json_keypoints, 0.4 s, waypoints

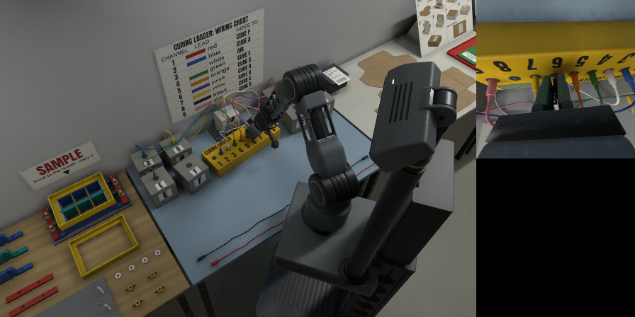R 429 -317 90, 48 -13 -87, 30 95 3, 11. Base. Camera 79 667 1242, 24 -57 -78, -94 -34 -4
{"arm": {"points": [370.7, -301.3, 193.8, 424.1, -331.1, 89.4, 433.4, -302.0, 90.3]}, "base": [0.0, 0.0, 0.000]}

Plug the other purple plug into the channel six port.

{"arm": {"points": [370.3, -301.9, 184.9, 425.0, -326.7, 80.5, 431.1, -307.6, 81.1]}, "base": [0.2, 0.0, 0.000]}
